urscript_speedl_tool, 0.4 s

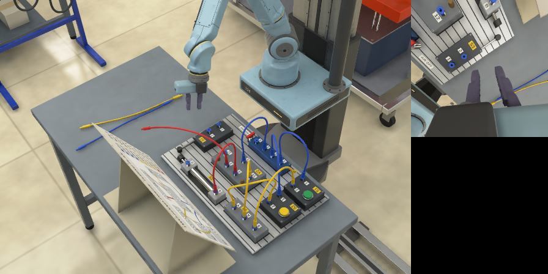R -93 1239 1267, -9 93 -36, -94 -20 -27, 26. Base. Camera 1398, -4 74 67, 100 5 0

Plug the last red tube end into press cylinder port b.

speedl(in_tool([-0.074, 0.082, -0.022, -0.30, -0.33, -0.39]), a=5)
rq_move(163)
set_base([0.000, 0.000, 0.000])
